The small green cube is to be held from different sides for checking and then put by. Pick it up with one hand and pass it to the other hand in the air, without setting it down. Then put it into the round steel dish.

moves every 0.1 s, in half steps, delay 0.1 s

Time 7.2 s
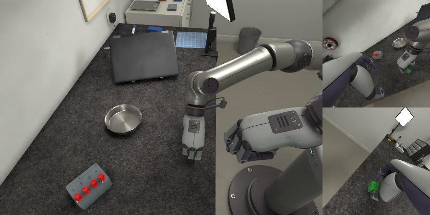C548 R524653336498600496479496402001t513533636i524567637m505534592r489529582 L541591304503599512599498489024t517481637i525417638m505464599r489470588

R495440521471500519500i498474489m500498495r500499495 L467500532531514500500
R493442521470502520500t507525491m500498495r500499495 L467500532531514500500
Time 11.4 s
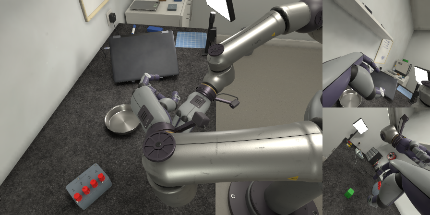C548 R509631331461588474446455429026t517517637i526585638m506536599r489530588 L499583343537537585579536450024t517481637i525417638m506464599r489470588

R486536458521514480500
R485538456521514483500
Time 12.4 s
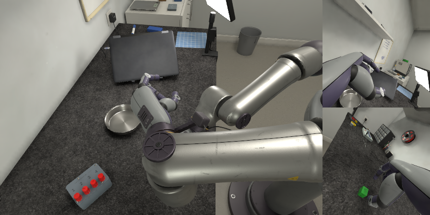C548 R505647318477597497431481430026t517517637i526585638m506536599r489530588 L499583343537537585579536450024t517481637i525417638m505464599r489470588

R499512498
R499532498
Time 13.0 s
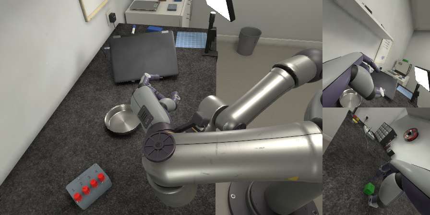C548 R504658317477597497431482430026t517517637i526585638m505536599r489530588 L499583343537537585579536450024t517481637i525417638m506464599r489470588

R497520499
hold
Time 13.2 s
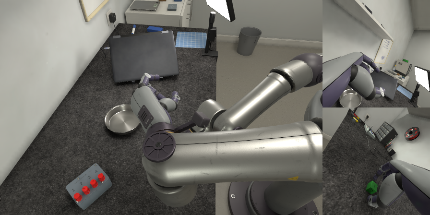C548 R504660317477597497431482430026t517517637i526585638m506536599r489530588 L499583343537537585579536450024t517481637i525417638m506464599r489470588

R500502500
R500502500
hold
Rt500506500i500494499
Rt500511500i499488499
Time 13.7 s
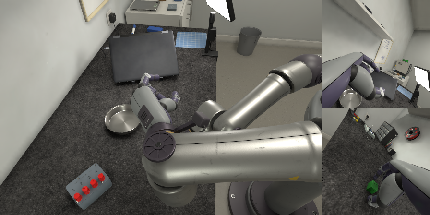C548 R504660317477597497431482430026t517517637i525585638m506536599r489530588 L499583343537537585579536450024t517481637i525417638m505464599r489470588

Rt500512500i499488500
Rt500510500i499489500
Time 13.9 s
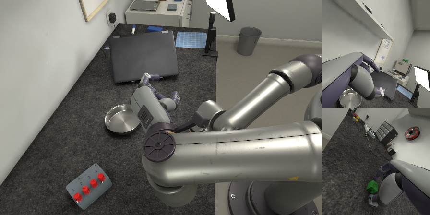C548 R504660317477597497431482430019t517522637i525579638m505536599r489530588 L499583343537537585579536450024t517481637i525417638m506464599r489470588

Rt500509500i500496500
Rt500502500i500495500
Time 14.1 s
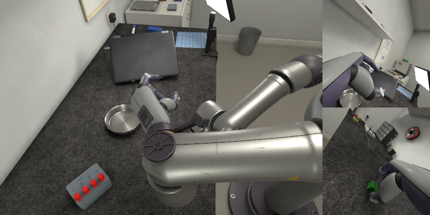C548 R504661317477597497431482430006t517530637i524570638m505536599r489530588 L499583343537537585579536450024t517481637i525417638m506464599r489470588

Rt500502499i499495499m500500499
Rt501511496i499485495m500499496r500499496
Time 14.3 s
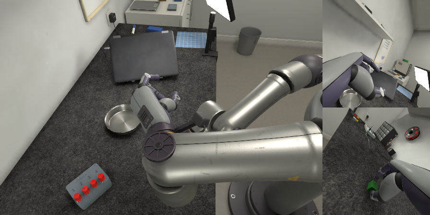C548 R504660317477597497431481430005t516531637i524570638m506536599r489530588 L499583343537537585579536450024t517481637i525417638m505464599r489470588

Rt502522493i498478491m500498495r500498495
Rt503524492i498477490m500498495r500499495
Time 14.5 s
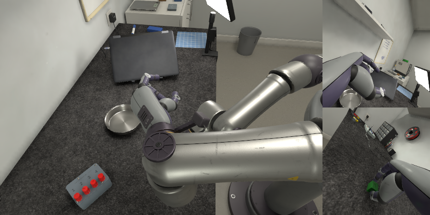C548 R504660317477597497431481430003t516532636i524567638m505536596r489530586 L499583343537537585579536450024t517481637i525417638m506464599r489470588

Rt505525492i498476490m500498495r500499495
Rm500498495r500499495
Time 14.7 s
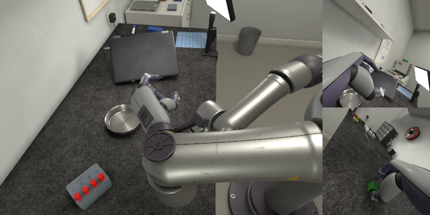C548 R504660317477597497431481430001t513532636i524567637m506534593r489529583 L499583343537537585579536450024t517481637i525417638m505464599r489470588

Rm500498495r500499495
Rm500498495r500499495
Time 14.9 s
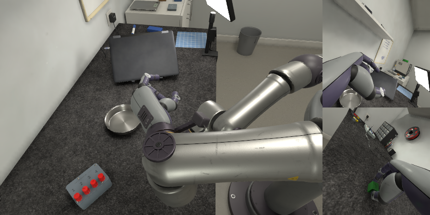C548 R504660317477597497431481430001t513532636i524566637m505533590r489528579 L499583343537537585579536450024t517481637i525417638m506464599r489470588

Rt507525491m500499495r500499495
R501486502m500499495r500499495
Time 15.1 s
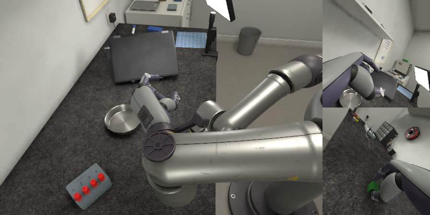C548 R504660317477597497431481430000t513532636i524566637m506532588r489528576 L499583343537537585579536450024t517481637i525417638m506464599r489470588

R505458506t508525491m500499495r500500496
R507434514496496504500
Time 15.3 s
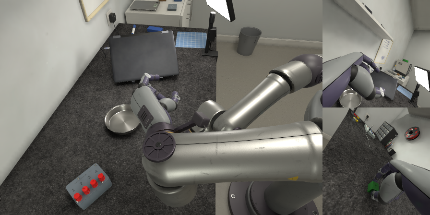C548 R504658317477597497431481430000t513533636i524566638m506532584r489527573 L499583343537537585579536450024t517481637i525417638m506464599r489470588

R510426529486494512500t508524492m500500496r500501498
R510430538479492517500 L498500501
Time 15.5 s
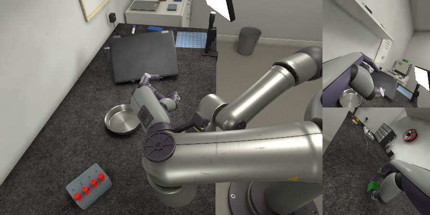C548 R505650319474596494433477430000t514533636i524567638m505531582r489528572 L499583343537537585579536450024t517481637i525417638m505464599r489470588

R512442537480492519500t507523493i498478491m500501497
R509452536479492517500
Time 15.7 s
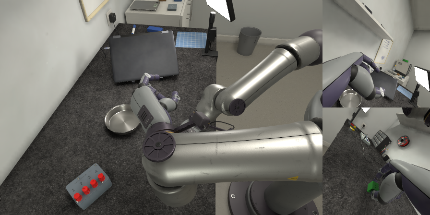C548 R506643323467593486436467430000t514533636i524567638m506531580r489528571 L499583343537537585579536450024t517481637i525417638m506464599r489470588

R510452538478490518500t507522493i498479491
R509452540477490521500t507521494i498480492
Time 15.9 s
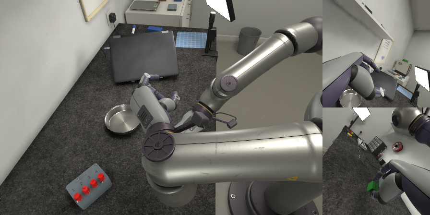C548 R507638326462590478441458431000t514533636i524567638m505532579r489528571 L499583343537537585579536450024t517481637i525417638m505464599r489470588

R509452540475490521500t507520494
R506452544473488522500i498481492
